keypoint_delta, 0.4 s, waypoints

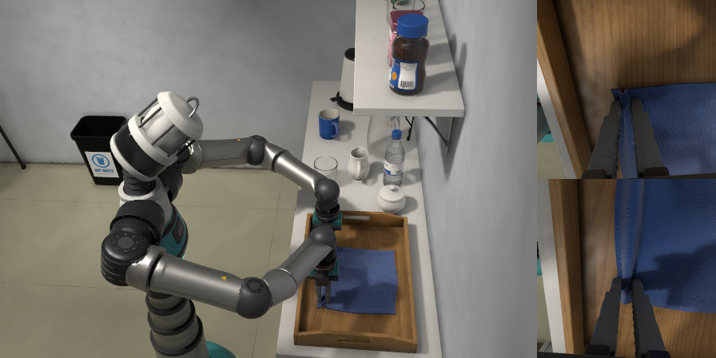R 65 1260 1016, 0 100 0, 99 0 -15, 12. L 91 1260 1200, 0 100 0, 99 0 -15, 13. Camera 1285, -4 63 77, 100 7 0

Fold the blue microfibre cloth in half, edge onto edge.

R507502499505499500495499501 L507502500495500501507500499
